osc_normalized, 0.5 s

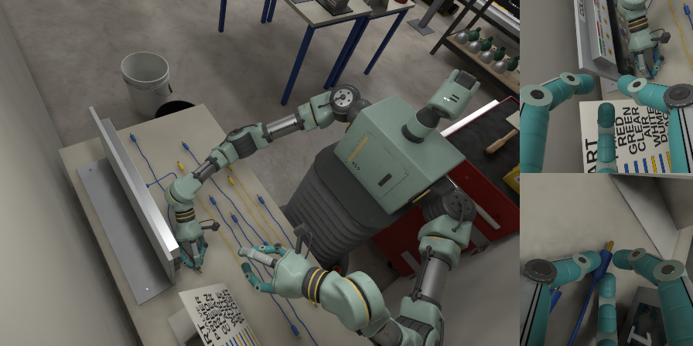R 633 -94 18, 16 76 -63, 91 13 39, 16, tips 0 -15 146, 14 8 147, -14 9 147. L 587 37 377, 30 -75 -59, -95 -21 -22, 25, tips 0 21 146, 18 -10 147, -18 -10 146. Base. Camera 788 140 1018, -44 -35 -83, -81 56 20

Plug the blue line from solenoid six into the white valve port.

[-0.010, 0.000, 0.103, 0.000, 0.000, 0.000, 1.00, 0.000, 0.029, -0.020, -0.053, -0.031, -0.026, 0.039, -0.030, -0.025, 0.004, 0.000, -0.002, 0.000, 0.000, 0.000, 0.64, 0.000, 0.000, 0.000, 0.000, 0.000, 0.000, 0.000, 0.000, 0.000, 0.000, 0.000, 0.000]
